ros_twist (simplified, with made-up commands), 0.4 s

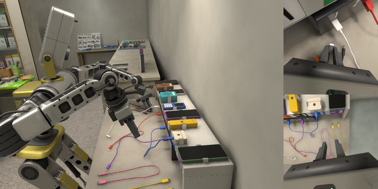R 436 -343 235, 36 7 -93, 20 -98 0, 27. L 506 273 16, 35 -35 -87, -69 -72 1, 15. Base. Camera 472 -953 610, -1 93 -37, 100 -1 -6

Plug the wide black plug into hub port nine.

right_twist: {linear: {x: 0.000, y: 0.000, z: 0.000}, angular: {x: 0.00, y: 0.00, z: 0.00}}
right_gripper: {position: 0.027}
left_twist: {linear: {x: -0.002, y: 0.001, z: 0.010}, angular: {x: 0.00, y: 0.00, z: 0.01}}
left_gripper: {position: 0.000}
cmd_vel: {linear: {x: 0.000, y: 0.000}, angular: {z: 0.000}}
